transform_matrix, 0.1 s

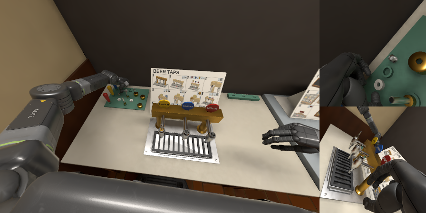R 252 -387 222, 14 38 -91, 31 86 40, 26, tips 15 26 124, 24 67 126, 7 68 126, -10 40 66, -21 39 60. L 658 356 28, 2 12 -99, -98 20 0, 22, tips 16 -21 106, 17 -73 107, 6 -44 74, -10 -40 66, -21 -39 59. Base. Head 7 52. Camera 77 8 622, 60 7 -80, 12 -99 0
right matrix: -0.939 0.315 0.137 0.252 0.343 0.859 0.381 -0.387 0.002 0.404 -0.915 0.222; gripper: 0.026; thumb: 0.015 0.026 0.124; index: 0.024 0.067 0.126; middle: 0.007 0.068 0.126; ring: -0.010 0.040 0.066; little: -0.021 0.039 0.060
left matrix: -0.199 -0.980 0.023 0.658 -0.972 0.200 0.119 0.356 -0.122 0.001 -0.993 0.028; gripper: 0.022; thumb: 0.016 -0.021 0.106; index: 0.017 -0.073 0.107; middle: 0.006 -0.044 0.074; ring: -0.010 -0.040 0.066; little: -0.021 -0.039 0.059
base: 0.000 0.000 0.000
head: 0.119 0.902

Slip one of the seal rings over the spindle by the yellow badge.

right matrix: -0.939 0.314 0.137 0.252 0.343 0.859 0.380 -0.386 0.002 0.404 -0.915 0.222; thumb: 0.015 0.025 0.124; index: 0.024 0.066 0.126
left matrix: -0.199 -0.980 0.023 0.658 -0.972 0.201 0.119 0.356 -0.121 0.001 -0.993 0.023; thumb: 0.017 -0.021 0.106; index: 0.017 -0.072 0.107; middle: 0.006 -0.043 0.074
head: 0.116 0.902
